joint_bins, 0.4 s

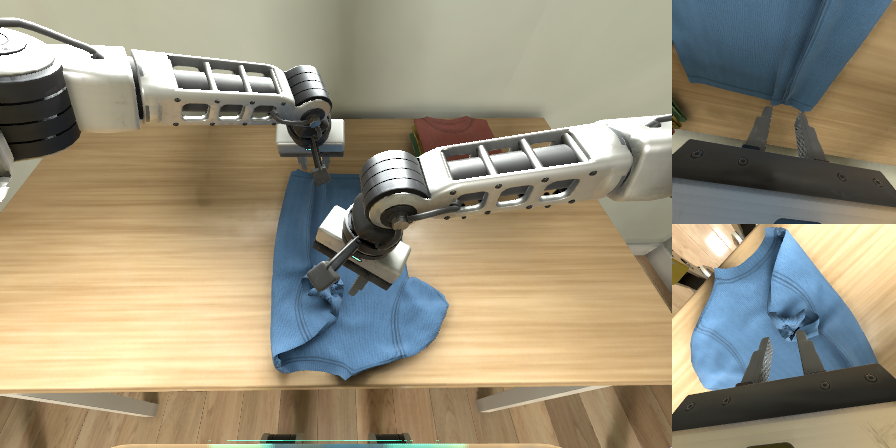R joints 76 27 -101 118 -110 68 -59, 318 -11 891, 0 22 -97, 47 86 20, 33. L joints 85 12 -108 72 -111 61 -110, 573 42 892, 38 0 -93, 0 100 0, 31. Torso joints 462. Base. Head 0 54. Camera 113 0 1324, 58 0 -81, 0 -100 0

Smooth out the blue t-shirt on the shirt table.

132 126 126 136 128 132 115 76 128 128 128 128 128 128 128 72 128 128 128 128 128 128
